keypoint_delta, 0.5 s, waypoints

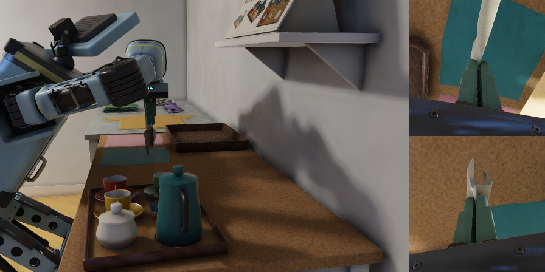R -171 206 1260, 0 100 0, -98 0 -19, 2. L -205 203 1448, 0 100 0, -98 0 -19, 2. Base. Camera 378, 0 20 98, 100 0 0

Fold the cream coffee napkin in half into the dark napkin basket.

R500500500495500499504500501 L500500500496500500504500501 B506585500
